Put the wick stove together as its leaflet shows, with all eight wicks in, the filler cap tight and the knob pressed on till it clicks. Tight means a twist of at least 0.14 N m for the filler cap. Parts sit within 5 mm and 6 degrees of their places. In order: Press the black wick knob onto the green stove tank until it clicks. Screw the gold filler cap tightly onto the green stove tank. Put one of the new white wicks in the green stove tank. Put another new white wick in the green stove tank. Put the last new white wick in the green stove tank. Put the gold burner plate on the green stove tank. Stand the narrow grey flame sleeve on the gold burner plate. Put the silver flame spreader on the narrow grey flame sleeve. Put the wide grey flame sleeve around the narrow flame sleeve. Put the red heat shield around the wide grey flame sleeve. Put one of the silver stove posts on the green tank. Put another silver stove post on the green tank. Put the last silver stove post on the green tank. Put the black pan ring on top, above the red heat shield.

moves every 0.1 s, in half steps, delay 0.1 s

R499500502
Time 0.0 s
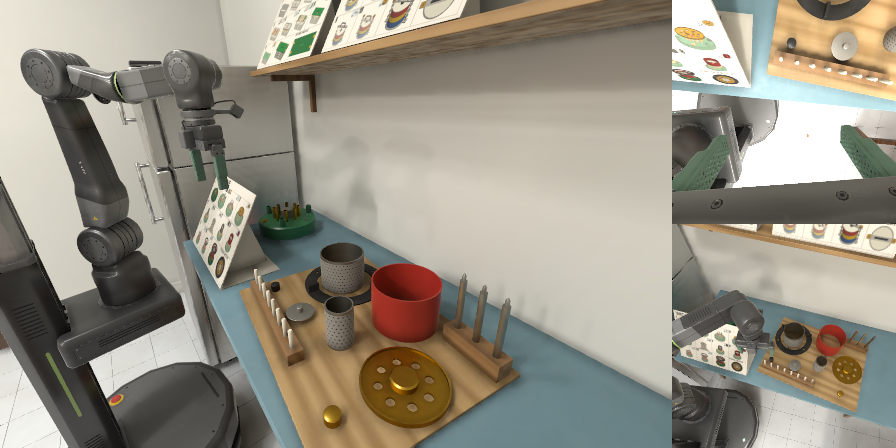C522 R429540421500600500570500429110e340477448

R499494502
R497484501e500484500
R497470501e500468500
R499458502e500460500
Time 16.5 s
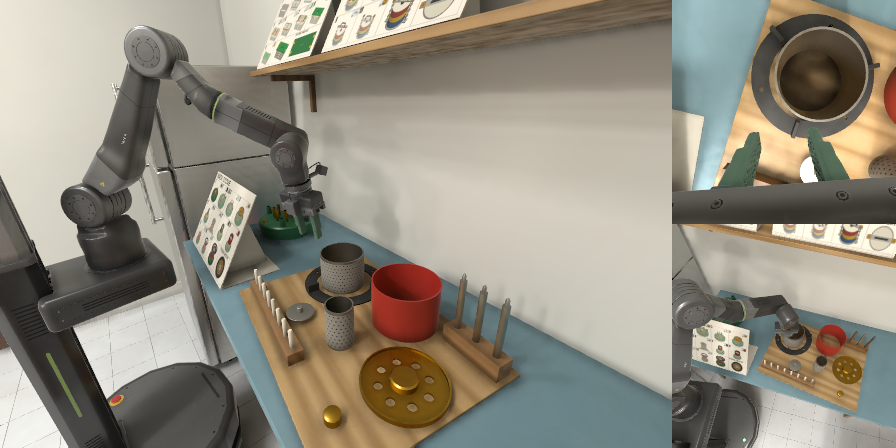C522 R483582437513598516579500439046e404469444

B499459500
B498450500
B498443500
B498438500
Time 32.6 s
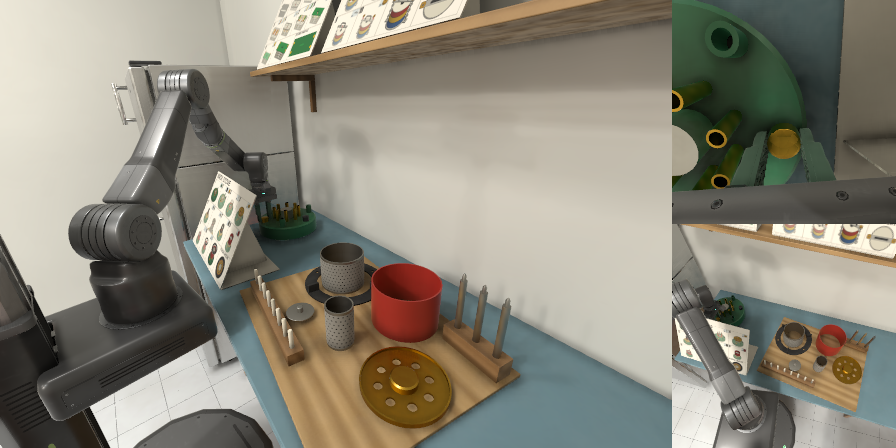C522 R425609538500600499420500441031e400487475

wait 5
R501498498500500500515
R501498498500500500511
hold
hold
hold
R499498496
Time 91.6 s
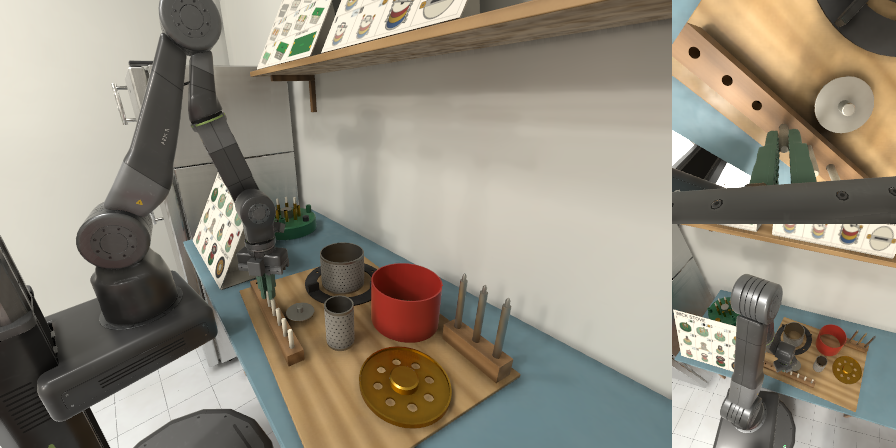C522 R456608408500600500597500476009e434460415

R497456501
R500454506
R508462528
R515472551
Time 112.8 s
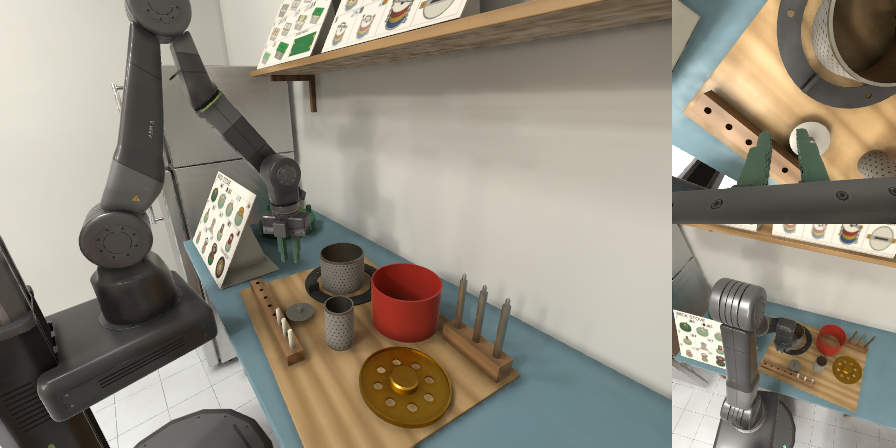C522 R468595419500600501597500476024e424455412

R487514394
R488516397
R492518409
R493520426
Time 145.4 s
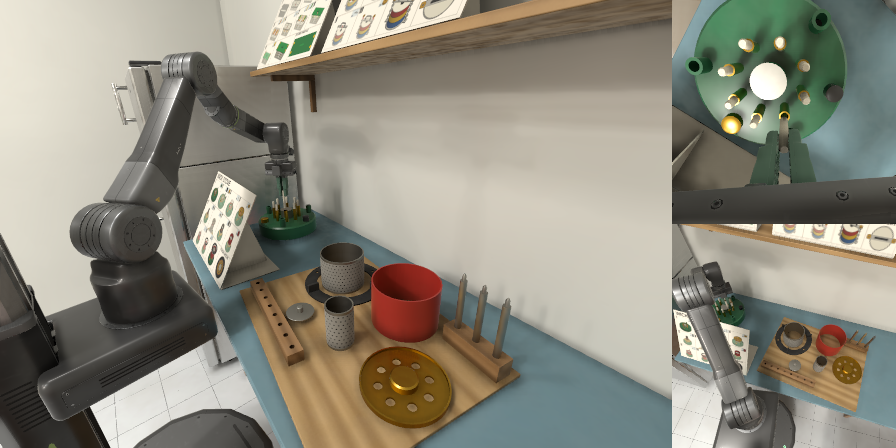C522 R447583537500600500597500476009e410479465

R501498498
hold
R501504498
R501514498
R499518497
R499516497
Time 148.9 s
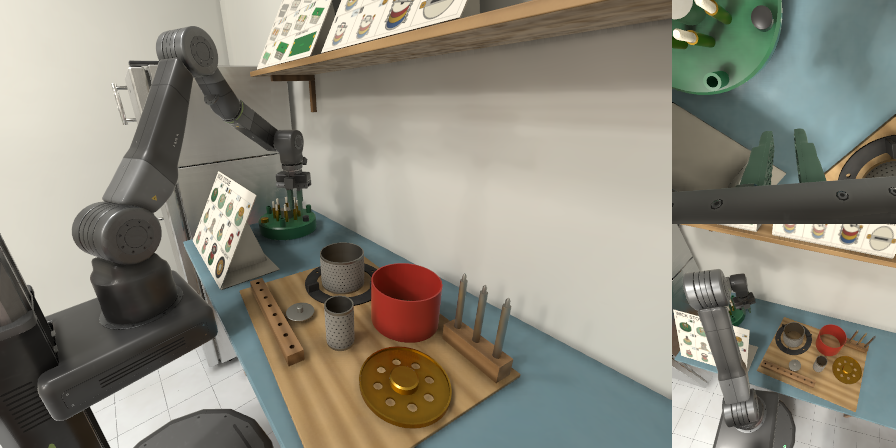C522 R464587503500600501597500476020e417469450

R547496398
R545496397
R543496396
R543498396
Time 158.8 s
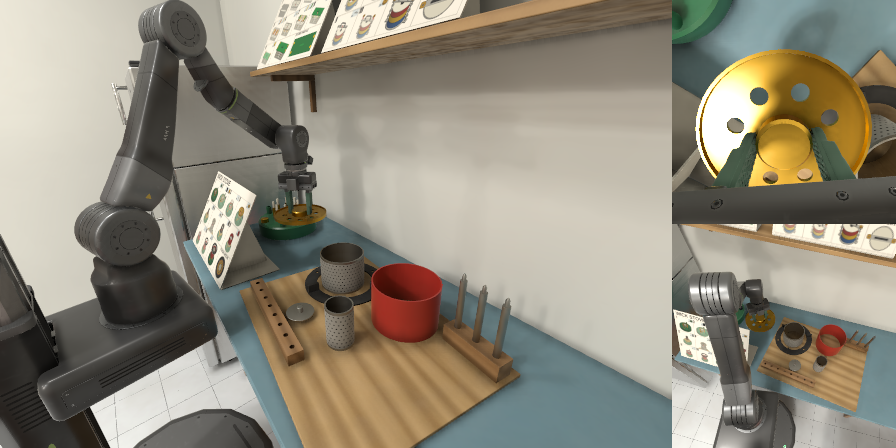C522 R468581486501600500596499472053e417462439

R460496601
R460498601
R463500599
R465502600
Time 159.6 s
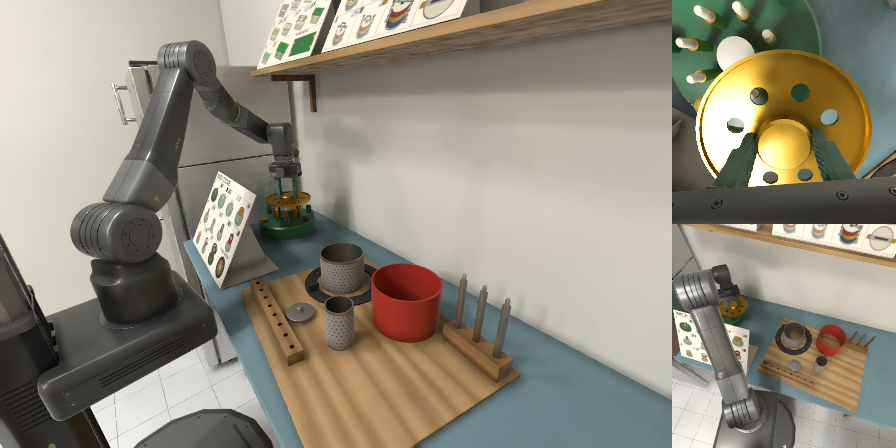C522 R452583528500600500596500473053e412475460

R473514580
R479516563
R489516540
R493512521
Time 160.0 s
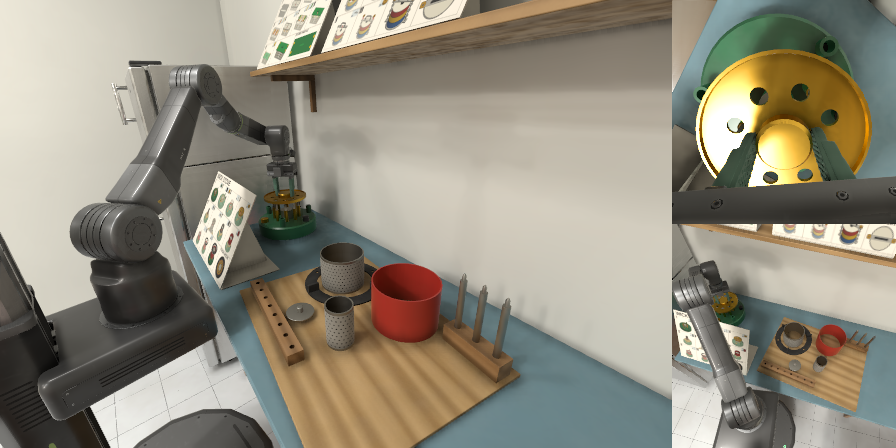C522 R446587548500600500596500473053e409488473

R498504506
hold
hold
hold
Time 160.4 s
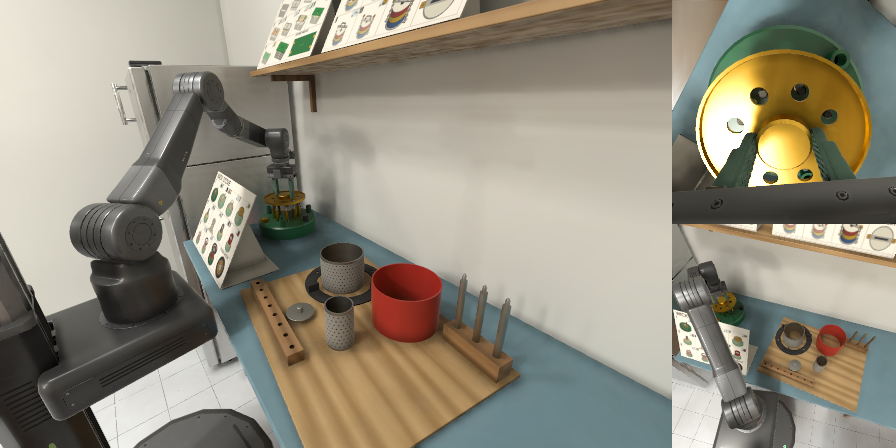C522 R445589550500600501596500473053e409489474

hold
R502496494
hold
hold
hold
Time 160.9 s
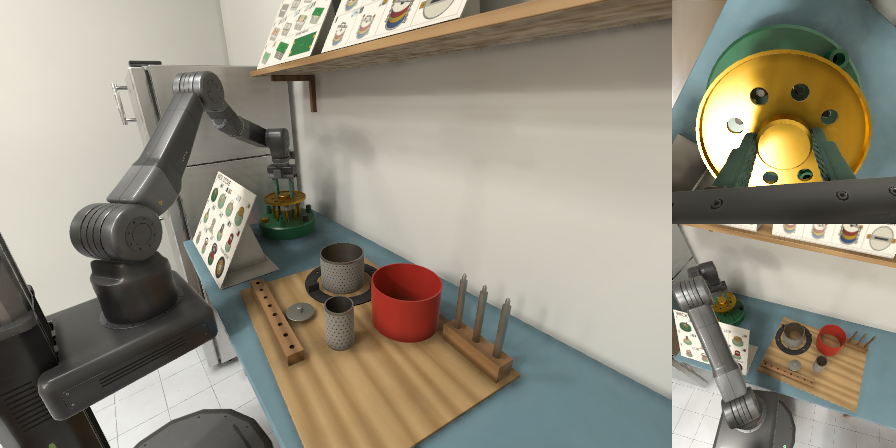C522 R446589549500600501596500473053e410489474

R499504496
R499512496
R499516497498500499500
R501518498
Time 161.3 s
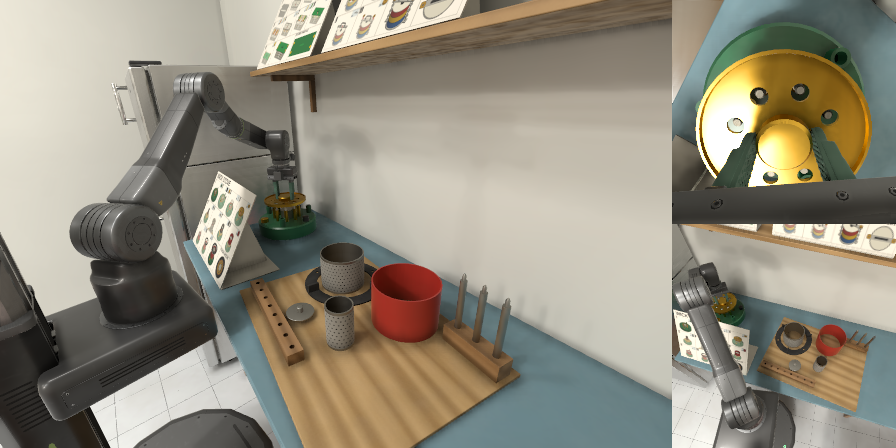C522 R446592549501600500596499473053e410490475

R501520498
R501522496
R499520496
R499516497
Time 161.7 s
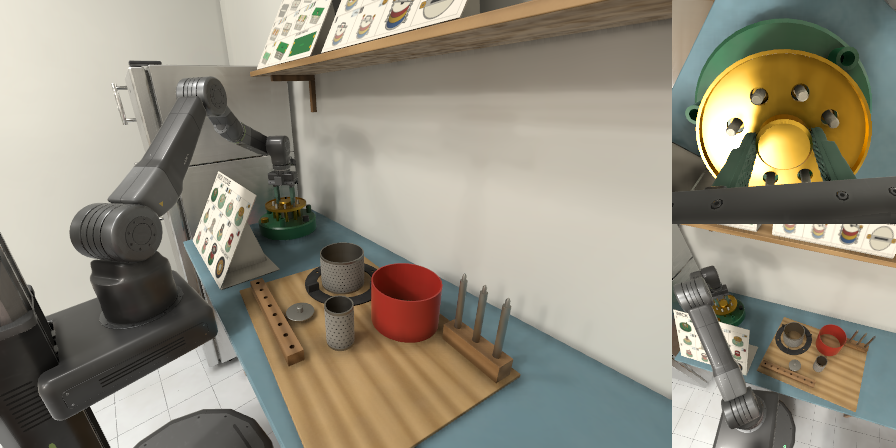C522 R446597549501600500596499473053e410492476

R501514498
R501512498
hold
R499498497
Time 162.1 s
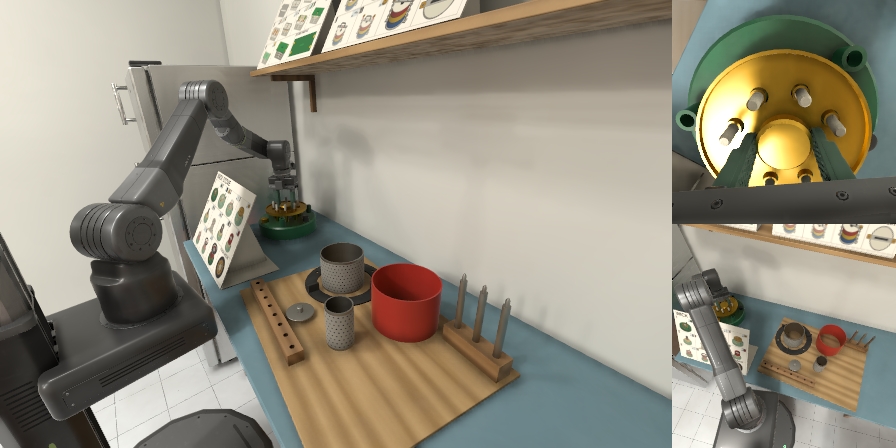C522 R446600549501600500596499473053e410494478

hold
hold
R501500496500500500514
R501500496500500500511
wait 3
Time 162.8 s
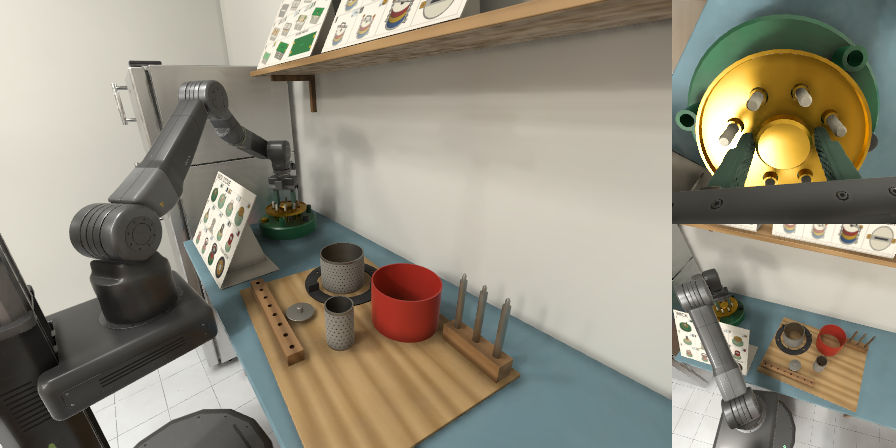C522 R446601549501600500596499473064e410494478

R499498497
R499486497
R499466497
R501452498
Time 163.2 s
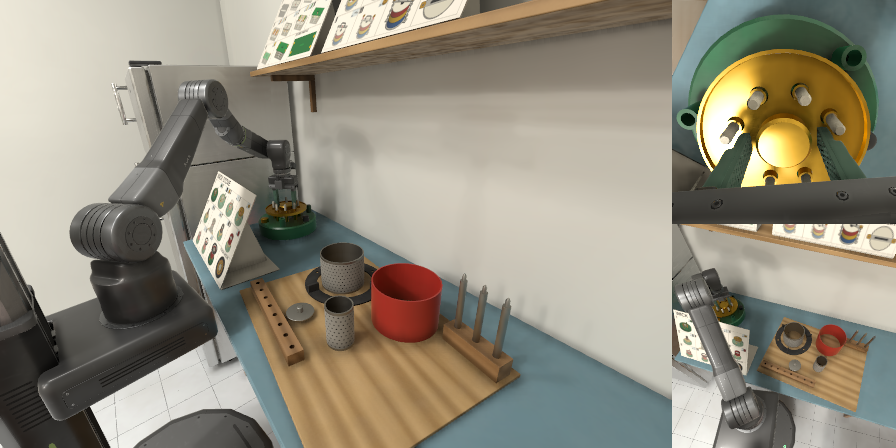C522 R446598549501600500596499473064e410493477

R501448498
R506454483
R513468460
R521478435
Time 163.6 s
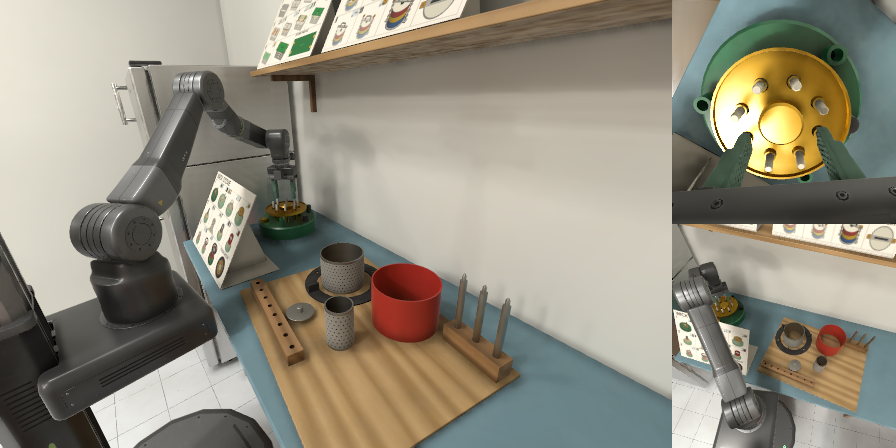C522 R447589547501600500596499473064e410489474

R529486413
R534490398
R535494394
R535496394500500500500
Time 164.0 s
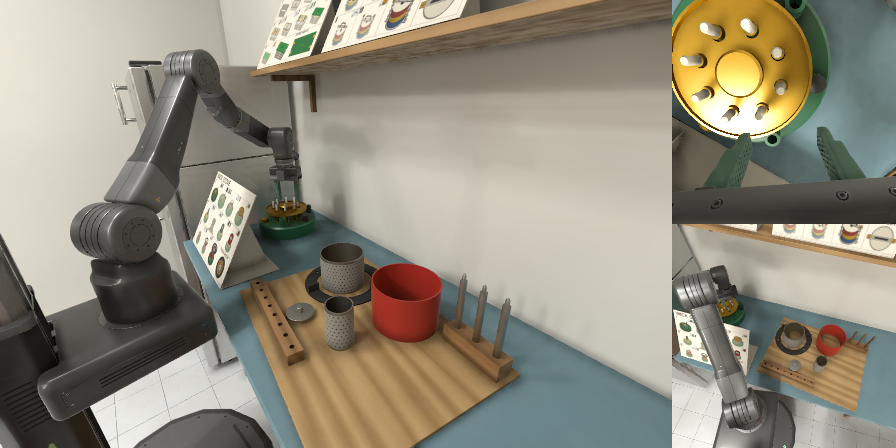C522 R454586525501600500596499473064e413475460

R535498394
R535500394
R535502394
R535502394
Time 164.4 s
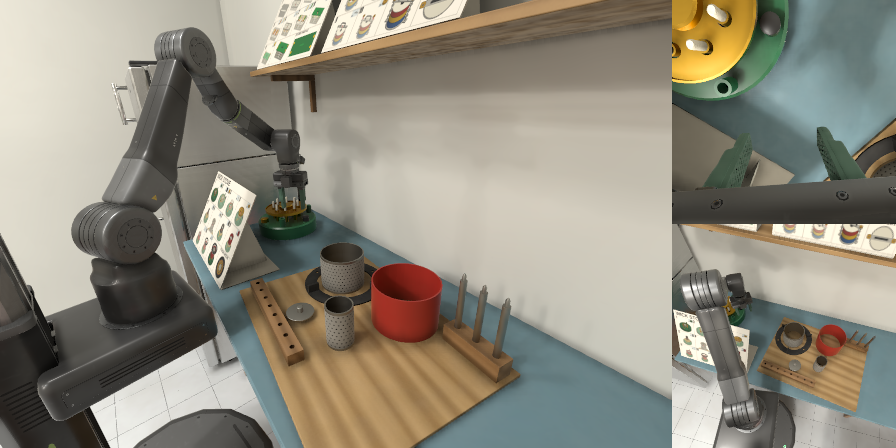C522 R462587502500600500596500473064e417468448

R534502393
R532504392
R529506394
R527508393
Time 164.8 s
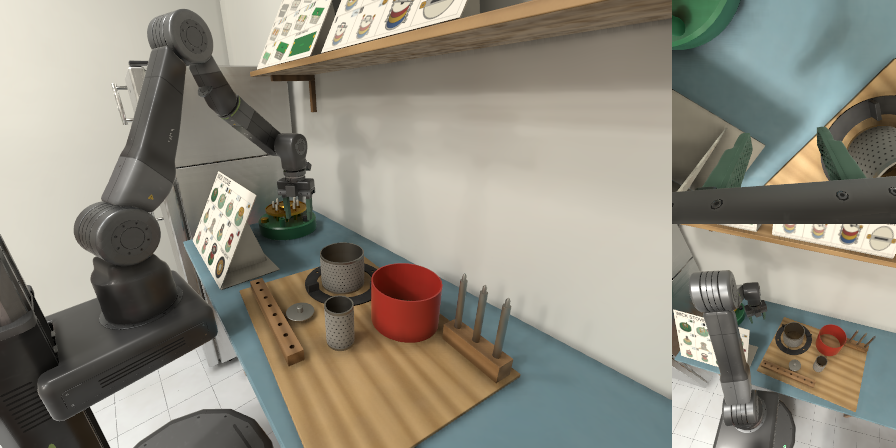C522 R469588482500600500596500473064e419464440

R525508392
R527508393
R527506393
R527504393
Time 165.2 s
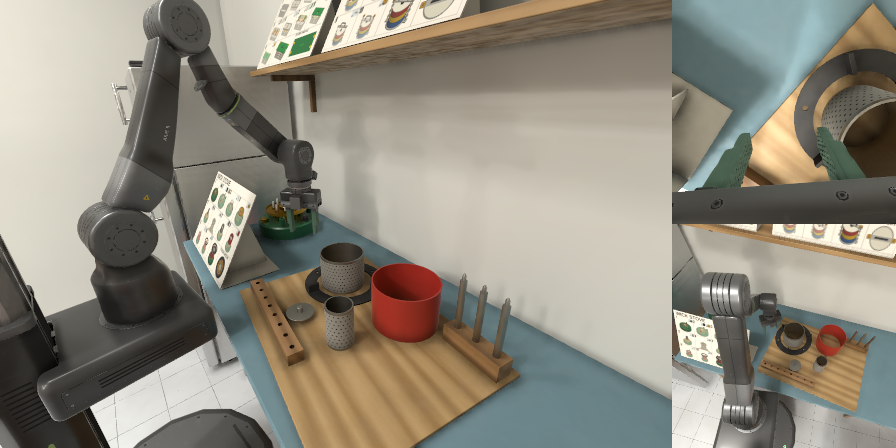C522 R476590455500600501596500473064e424460427

R529504394
R531504394
R533502395
R533502395
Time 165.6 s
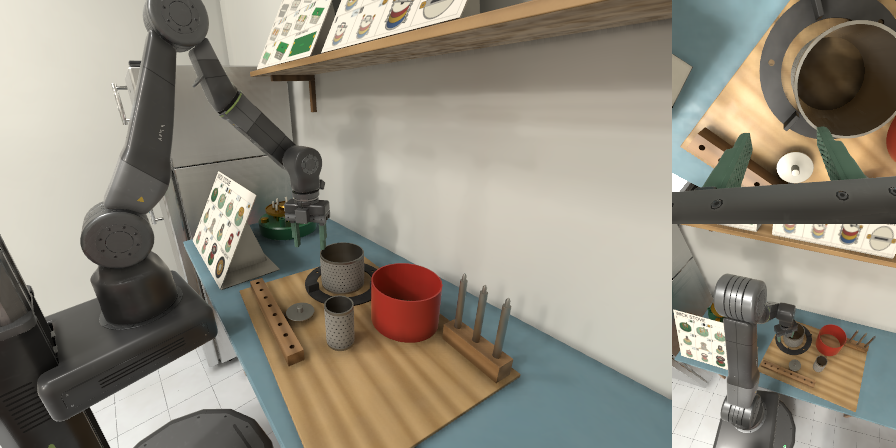C522 R483591432500600501596500473064e429458417

R533500393
R535500394
R537500396
R537502396
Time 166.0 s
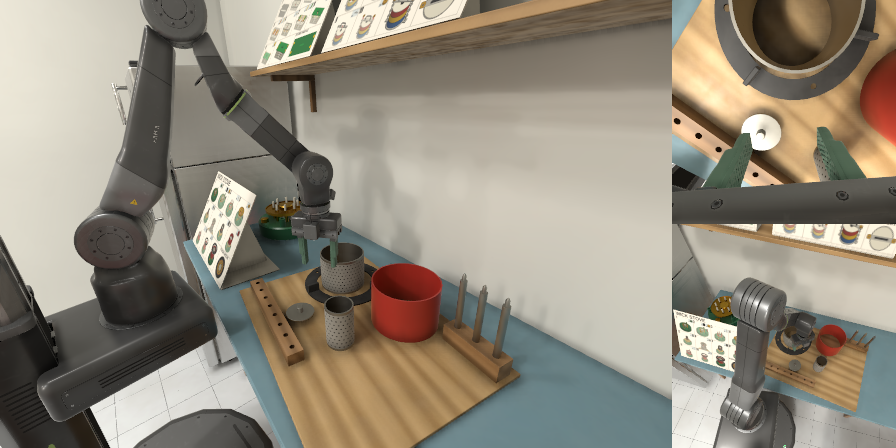C522 R491591409500600501596500473064e435459407

R537504396
R534504404
R530506417
R523510438
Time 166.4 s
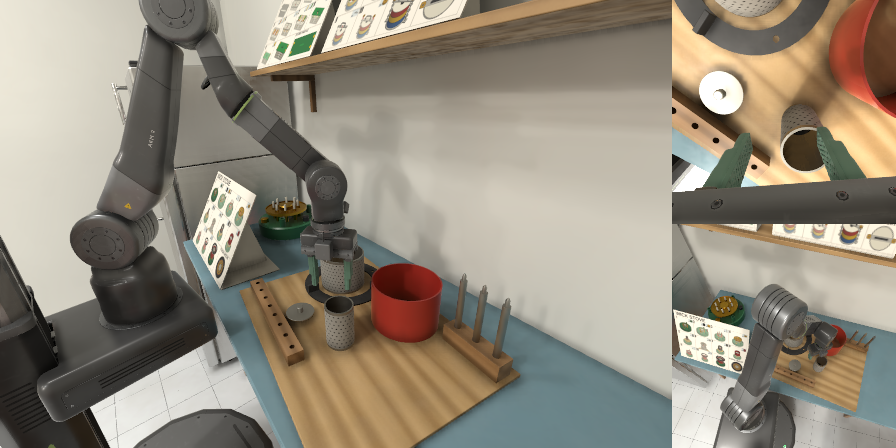C522 R497592390500600501596500473064e440460400

R513512462
R506510481
hold
hold
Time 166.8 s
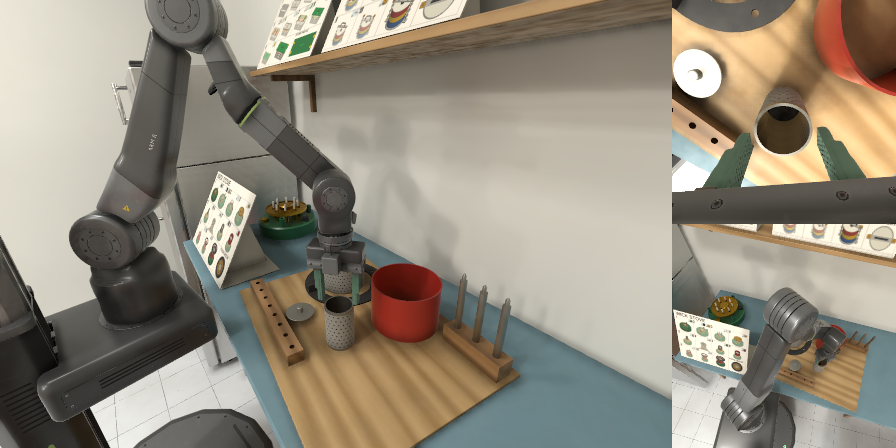C522 R500595383500600500596500473064e445463395

hold
hold
hold
R497500503
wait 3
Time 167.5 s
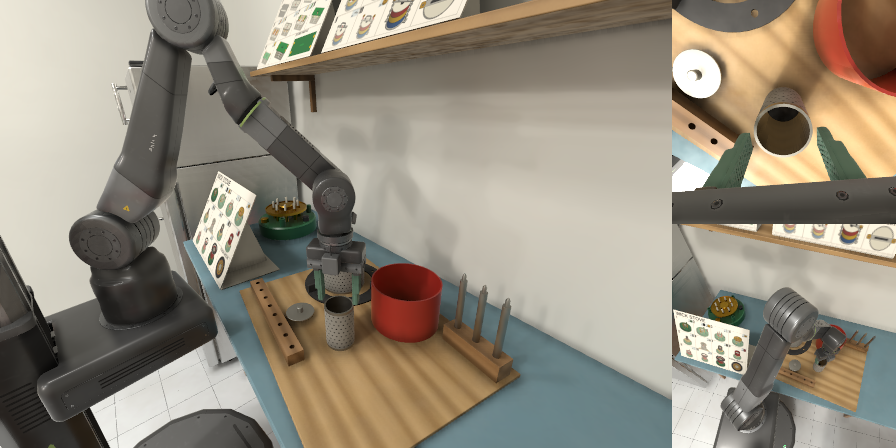C522 R500595383500600500596500473064e445463395

R497498501500500500514
hold
hold
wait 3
R497504501
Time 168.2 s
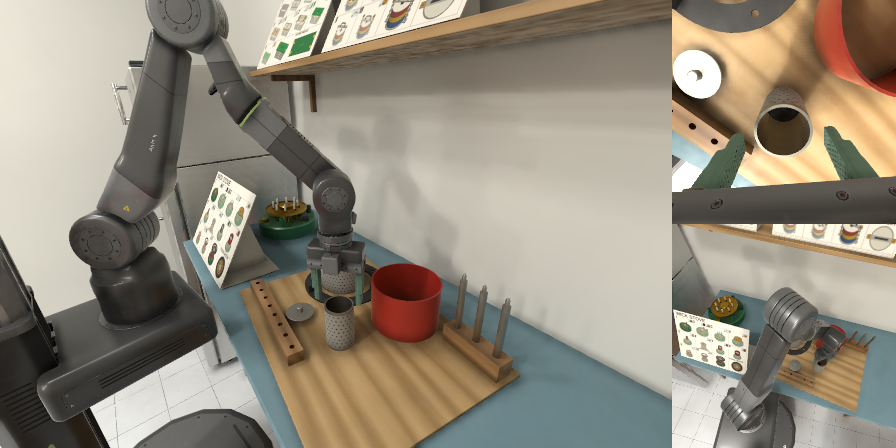C522 R500595383500600500596500473078e445463395

R497516501
R497526501
R497532501
R499530502500500500500
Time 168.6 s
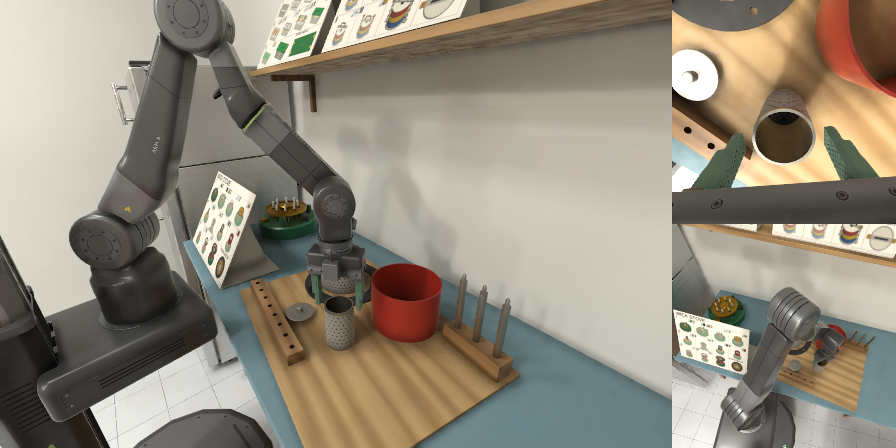C522 R500600383500600500596500473078e448465396

R497524501
R497516501
hold
hold
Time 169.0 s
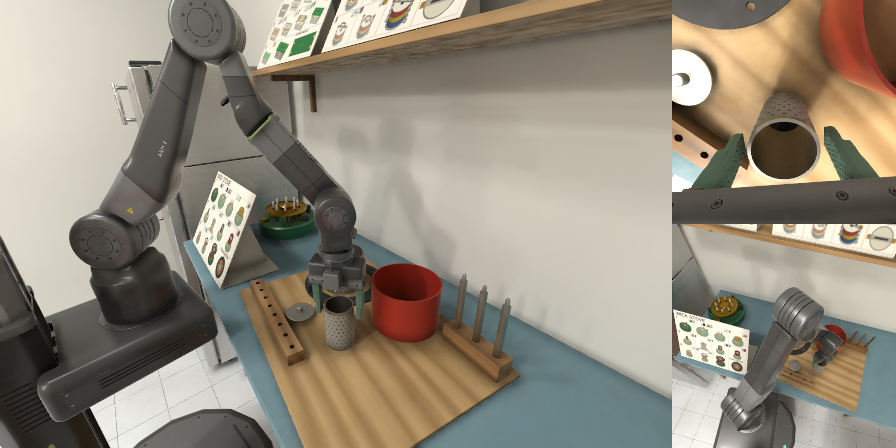C522 R500604383500600500596500473078e451467396

hold
R498498499500500500480
hold
hold
hold
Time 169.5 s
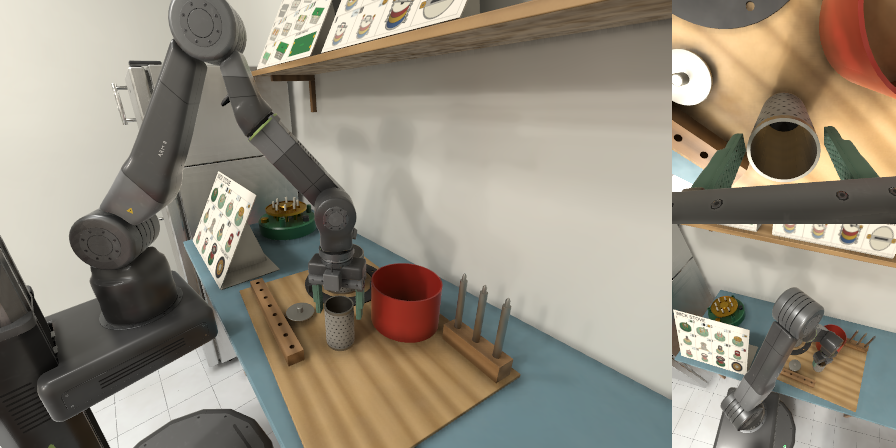C522 R500604383500600500596500473078e452468396

hold
hold
R497492501
R496478505500500500495
R488466517
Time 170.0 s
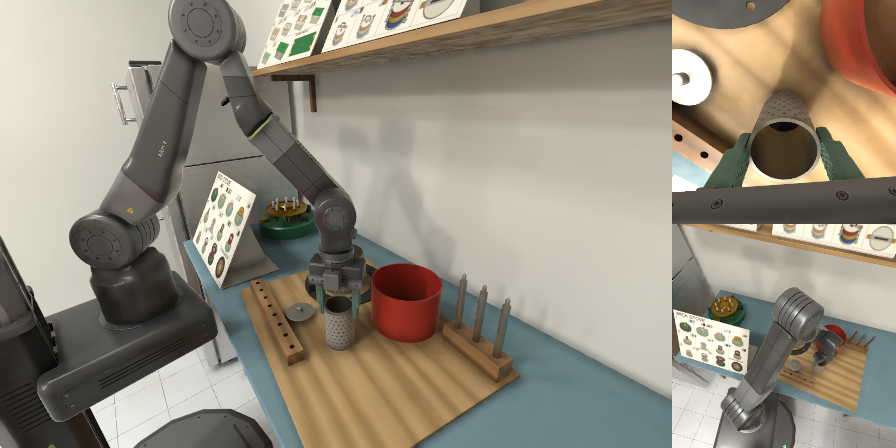C522 R500603384500600500596500473063e450467396

R472462541
R457464566
R449466582
R447468590
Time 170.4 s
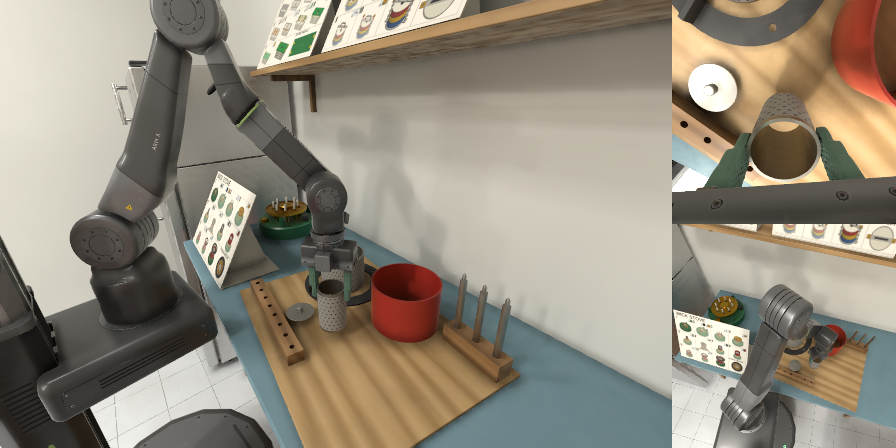C522 R493596394500600500596500473063e439460402

R446470594
R449472597
R453472598
R456470599
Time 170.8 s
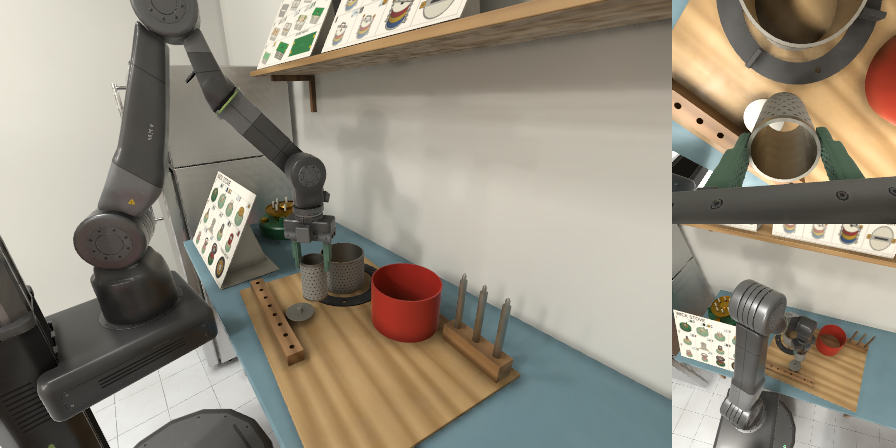C522 R482589415500600499596500473063e426456410

R460470601
R464470602
R466470602
R468470603
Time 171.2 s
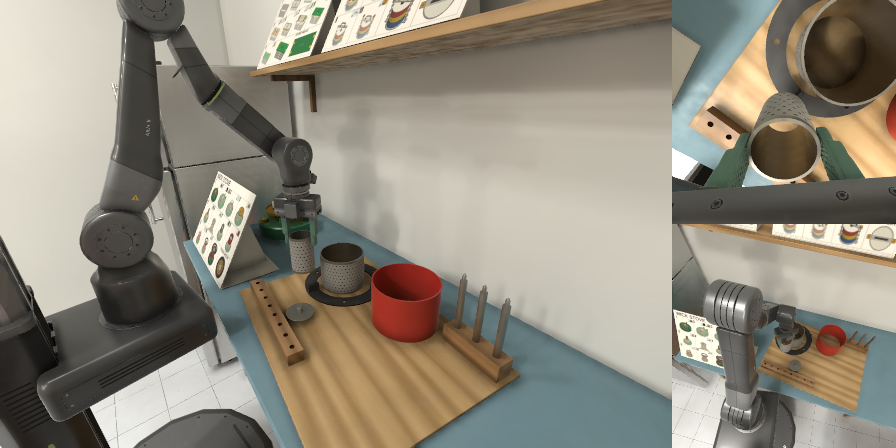C522 R474583437500600499596500473063e417454415

R472470604
R473470605
R473472605
R473472605
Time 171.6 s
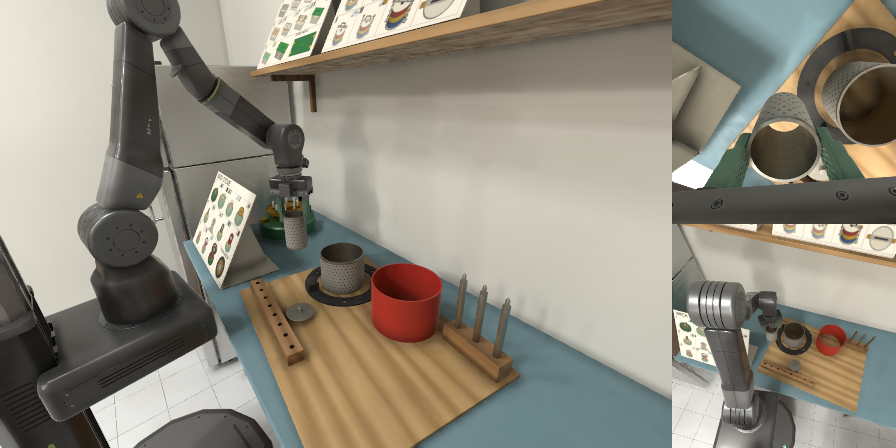C522 R468577457500600500596500473063e414454420

R473474605
R473476607
R471480606
R472482604
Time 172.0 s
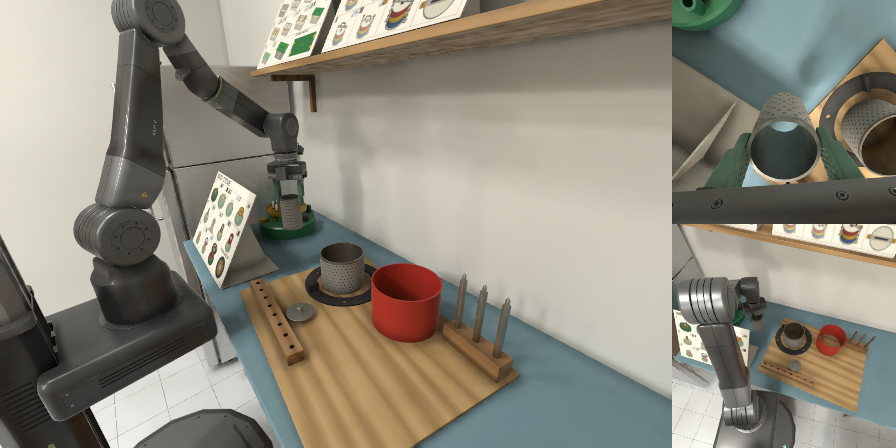C522 R462571483500600499596500473063e411457431

R472484604
R473484605
R473488605
R472490604
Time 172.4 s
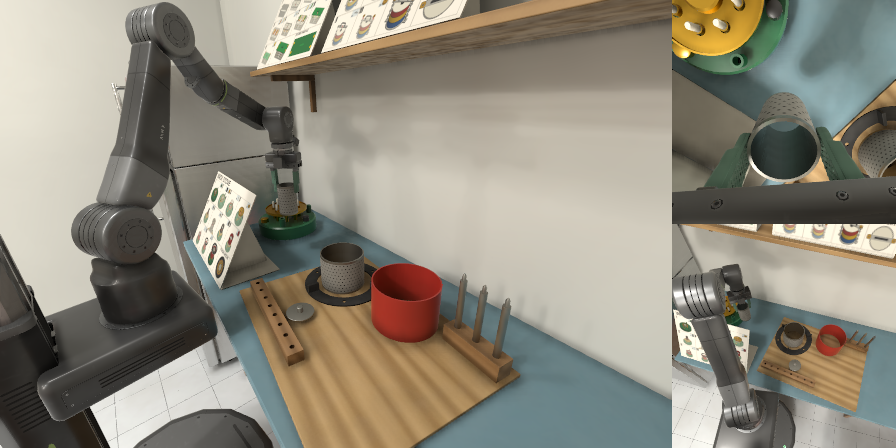C522 R456568507500600500596500473063e410463444

R473492607
R473496605
R475500606
R477504600
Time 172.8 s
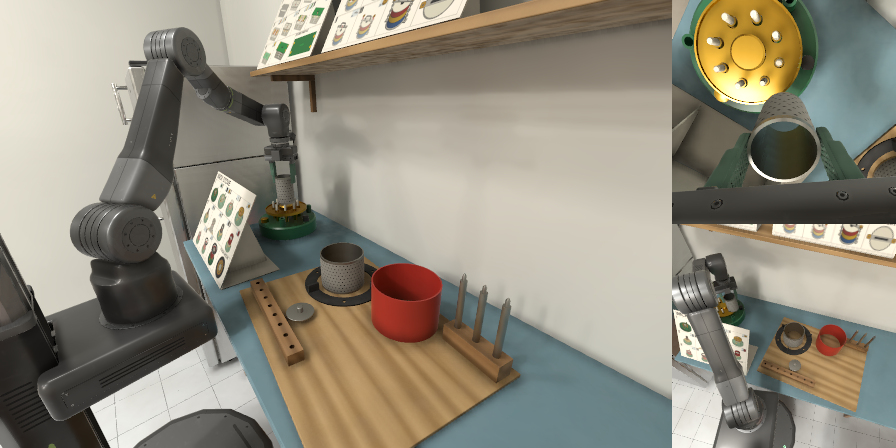C522 R450567531500600499596500473063e409473458

R480508584
R485512563
R491514539
R494512517
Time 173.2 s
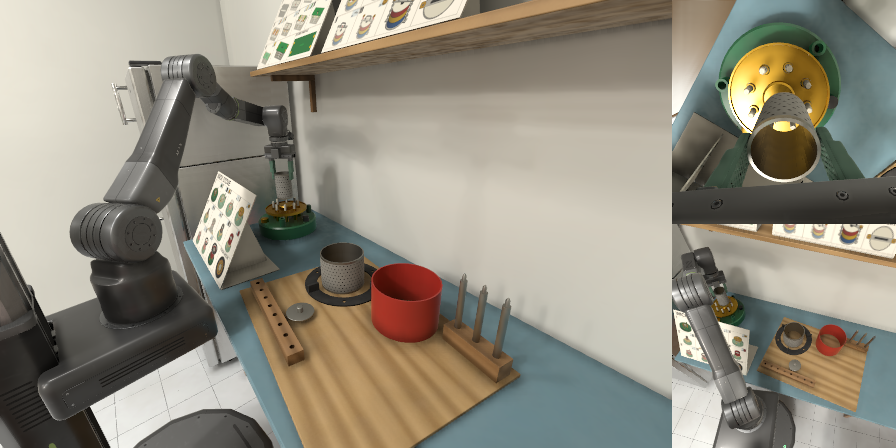C522 R446570548500600500596500473063e408482469

R499504504
hold
hold
hold
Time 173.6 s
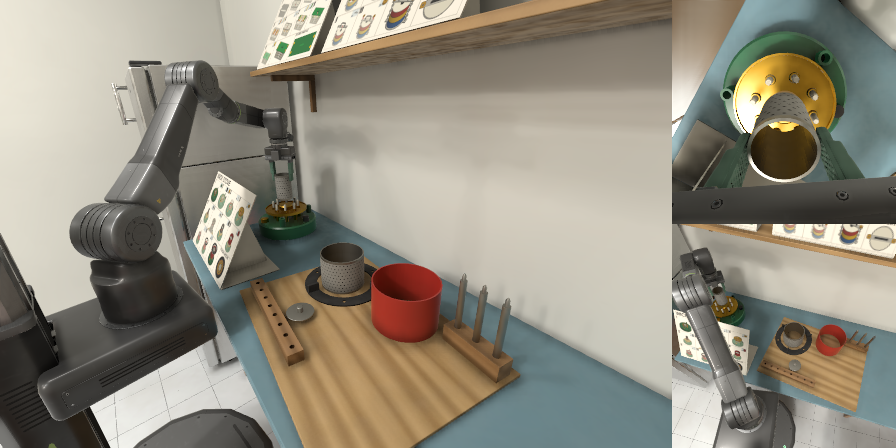C522 R445571549500600500596500473063e408483470

hold
hold
R500496494
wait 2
R501498496
hold
R501502496
R499514497
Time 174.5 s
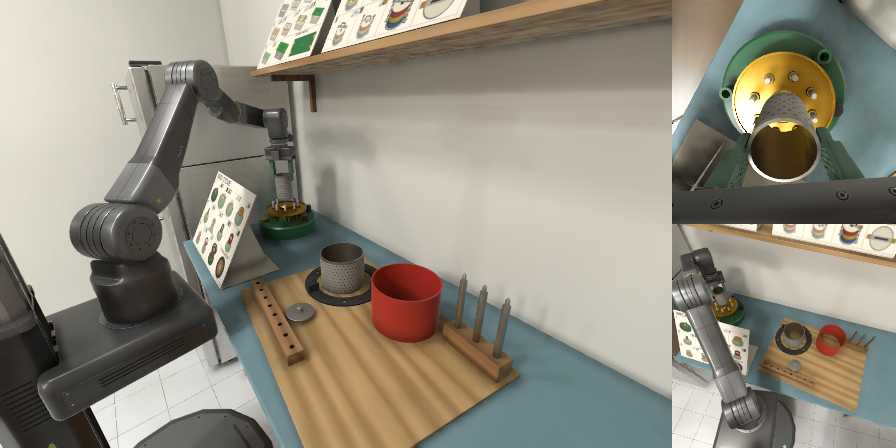C522 R446571549500600500596500473063e408483469

R499526497
R501528498
R501524496
R501520496
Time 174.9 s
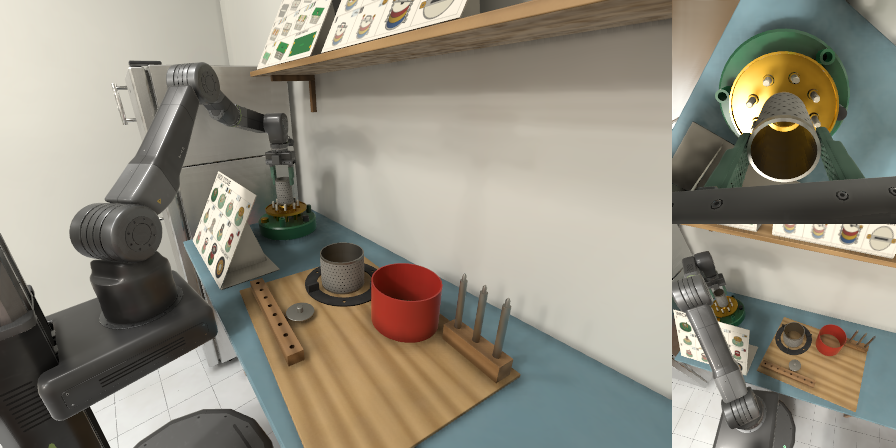C522 R446577549500600500596500473063e409485471

R499518497
R499518497
R499514496
R501506496
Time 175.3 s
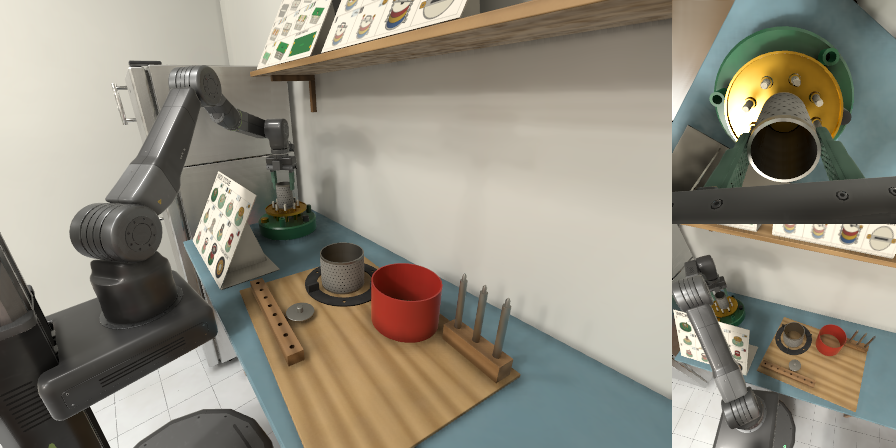C522 R446581549500600500596500473063e409486472

hold
hold
R501500498500500500514
R499500497500500500512
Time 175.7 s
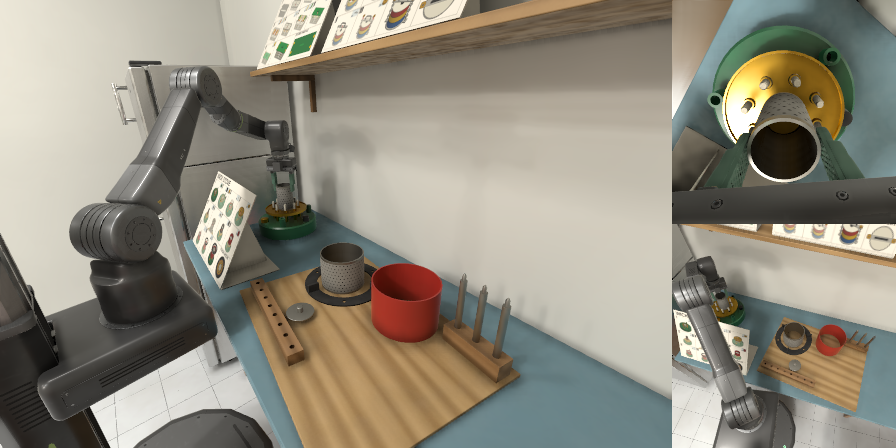C522 R446582549500600500596500473063e409486472

hold
hold
R501490496
R501472496
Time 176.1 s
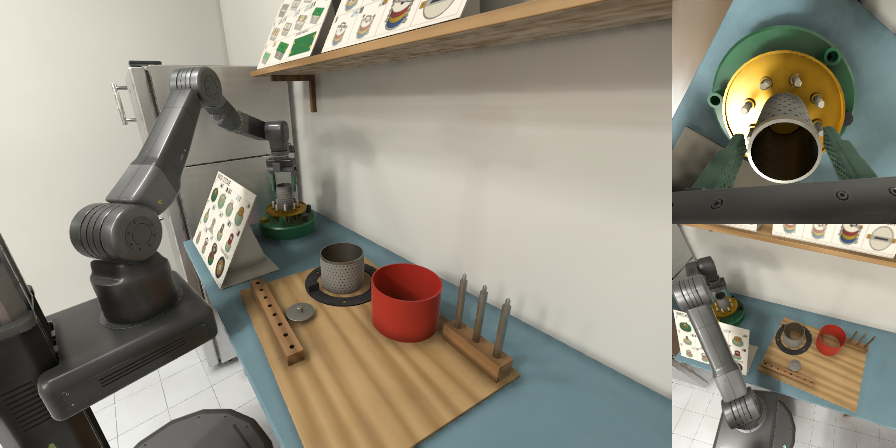C522 R446582549500600500596500473077e409486472

R501460496
R501458490
R507464473
R518474445
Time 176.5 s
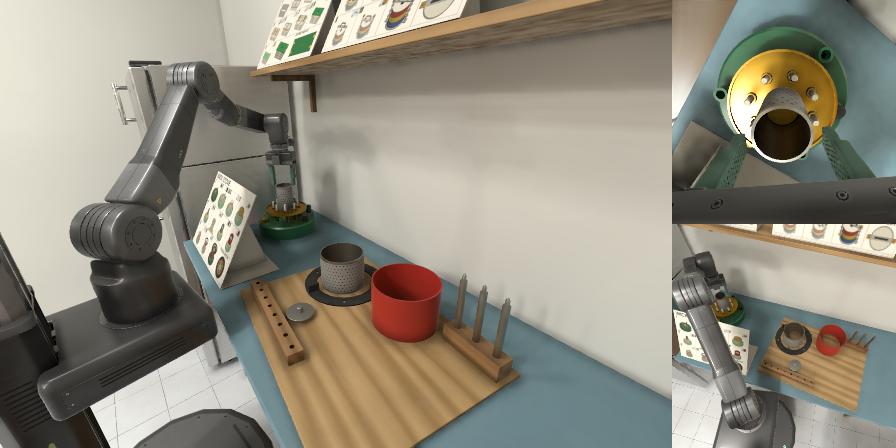C522 R446574546500600500596500473075e409482468

R527486420
R530492403
R533498395
R533504395
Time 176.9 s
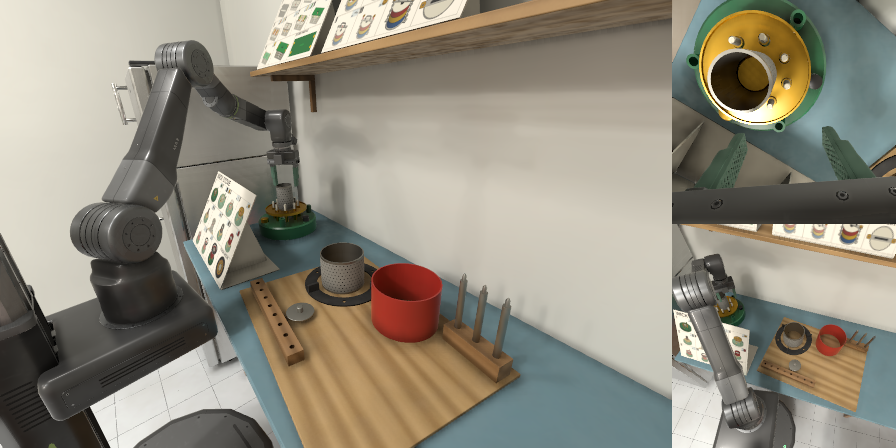C522 R453572527500600500596500473075e411471456

R533510395
R535512396
R535516396
R532522397
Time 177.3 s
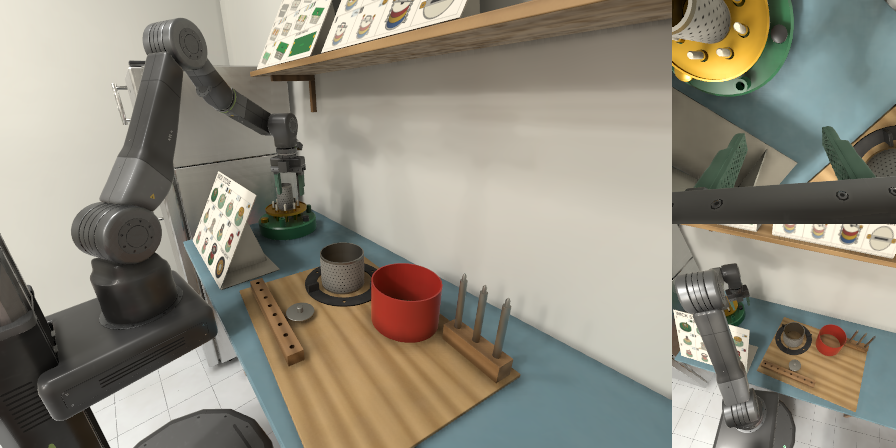C522 R461575504500600500596500473075e414464444

R530526398
R525530399
R520530397
R513532397
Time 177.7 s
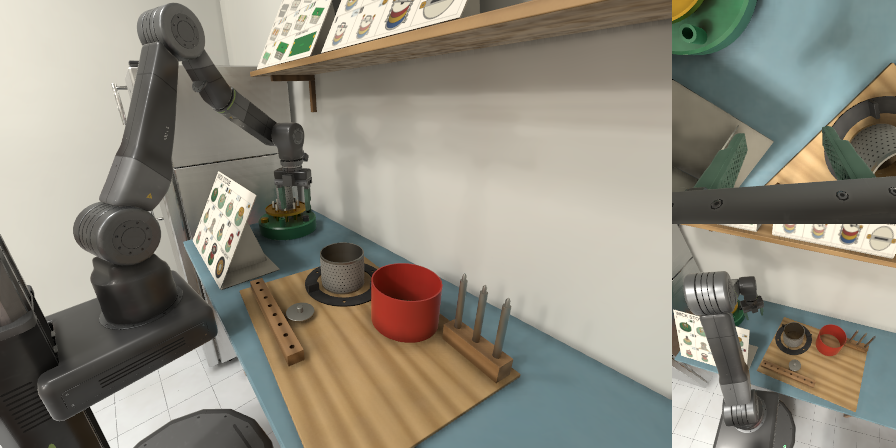C522 R466582482500600500596500473075e417461435

R509532396
R508532395
R505532396
R505534396
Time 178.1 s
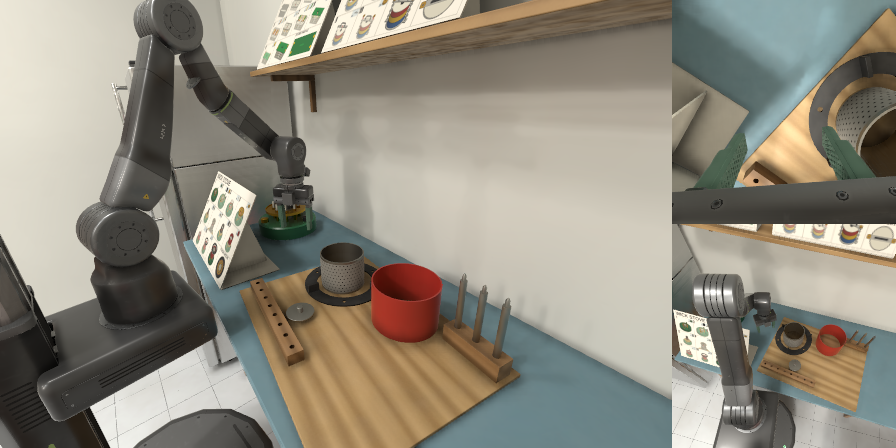C522 R468589462500600500596500473075e419459430

R507534397
R509536398
R509536398
R511538398
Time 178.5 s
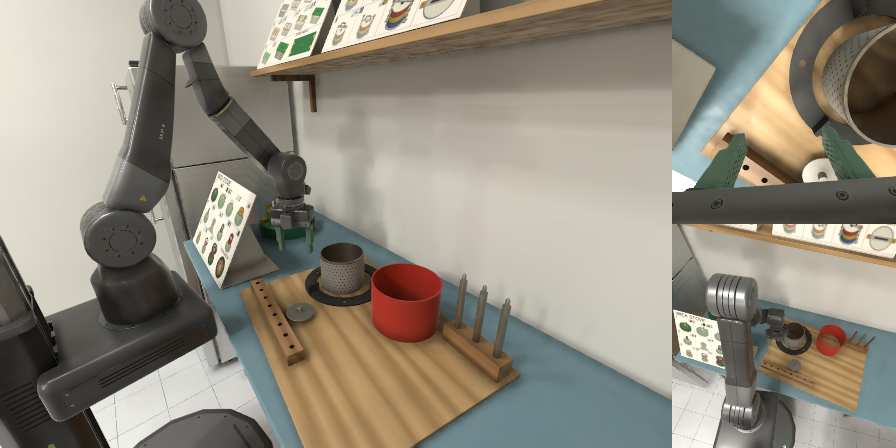C522 R470598437500600500596501473075e427459422

R512540401
R513542403
R512542407
R512538420
